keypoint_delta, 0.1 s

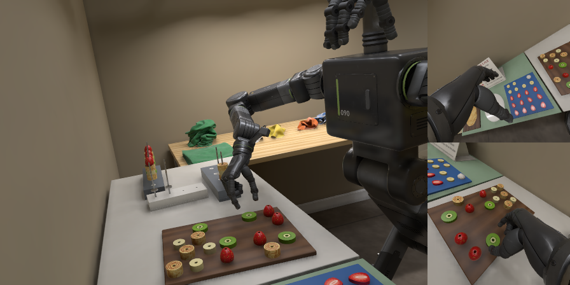R 41 411 941, 22 93 -30, -80 0 -60, 35, tips 15 13 125, 15 81 126, 6 44 74, -10 40 66, -21 39 60. L 232 -3 559, 0 100 0, 93 0 36, 96, tips 15 12 123, 21 -106 124, 4 -106 125, -13 -107 122, -28 -104 102. Base. Camera 480, -3 23 97, 99 13 0

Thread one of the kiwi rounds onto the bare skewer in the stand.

R502502498503499503496500498t500500500i500500500m500500500r500500500l500500500 L500500500 B500500500
